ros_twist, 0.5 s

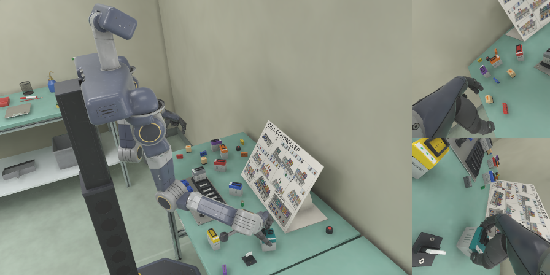R 403 -377 48, 47 -17 -87, 35 94 0, 50, tips 15 14 125, 24 80 126, 7 80 125, -10 40 59, -21 40 53. L 308 381 151, 0 0 -100, -100 8 0, 74, tips 15 -2 124, 24 -91 125, 6 -91 125, -10 -40 66, -21 -40 59. Base. Camera -68 -1171 986, 29 82 -49, 92 -38 -9

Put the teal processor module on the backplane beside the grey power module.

right_twist: {linear: {x: 0.023, y: 0.053, z: 0.090}, angular: {x: -0.04, y: 0.16, z: -0.33}}
right_gripper: {position: 0.036}
right_thumb: {thumb_x: 0.001, thumb_y: 0.004, thumb_z: -0.002}
right_index: {index_x: 0.000, index_y: -0.002, index_z: -0.001}
right_middle: {middle_x: 0.000, middle_y: -0.002, middle_z: -0.001}
right_ring: {ring_x: 0.000, ring_y: 0.004, ring_z: -0.003}
right_little: {little_x: -0.001, little_y: 0.003, little_z: -0.005}
left_twist: {linear: {x: 0.000, y: 0.000, z: 0.000}, angular: {x: 0.00, y: 0.00, z: 0.00}}
left_gripper: {position: 0.074}
left_thumb: {thumb_x: 0.000, thumb_y: 0.000, thumb_z: 0.000}
left_index: {index_x: 0.000, index_y: 0.000, index_z: 0.000}
left_middle: {middle_x: 0.000, middle_y: 0.000, middle_z: 0.000}
left_ring: {ring_x: 0.000, ring_y: 0.000, ring_z: 0.000}
left_little: {little_x: 0.000, little_y: 0.000, little_z: 0.000}
cmd_vel: {linear: {x: 0.000, y: 0.000}, angular: {z: 0.000}}
